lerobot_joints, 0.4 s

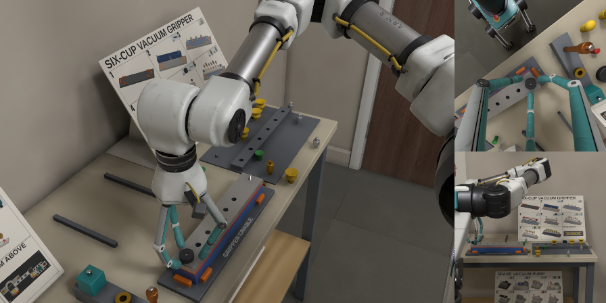R joints 117 32 -107 129 99 -75 68, 467 -34 63, 0 1 -100, 91 41 0, 39, tips 0 -26 200, 21 13 199, -23 14 200. Torso joints 254. Base. Camera 149 383 659, 39 -71 -59, -88 -47 -2
{"j1.pos": 117.1, "j2.pos": 32.1, "j3.pos": -107.4, "j4.pos": 128.8, "j5.pos": 99.2, "j6.pos": -74.6, "j7.pos": 68.5, "grip.pos": 22, "thumb_x.pos": 0.0, "thumb_y.pos": -26.2, "thumb_z.pos": 199.9, "index_x.pos": 21.4, "index_y.pos": 12.6, "index_z.pos": 199.5, "middle_x.pos": -22.9, "middle_y.pos": 13.9, "middle_z.pos": 199.9, "t1.pos": 253.8, "forward.pos": 0.0, "left.pos": 0.0, "turn_left.pos": 0.0}

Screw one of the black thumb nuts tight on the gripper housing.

{"j1.pos": 114.4, "j2.pos": 32.5, "j3.pos": -104.9, "j4.pos": 128.6, "j5.pos": 98.0, "j6.pos": -76.9, "j7.pos": 14.9, "grip.pos": 21, "thumb_x.pos": 0.0, "thumb_y.pos": -24.5, "thumb_z.pos": 199.6, "index_x.pos": 21.3, "index_y.pos": 12.8, "index_z.pos": 199.3, "middle_x.pos": -20.9, "middle_y.pos": 12.2, "middle_z.pos": 199.1, "t1.pos": 255.1, "forward.pos": 0.0, "left.pos": 0.5, "turn_left.pos": 0.0}
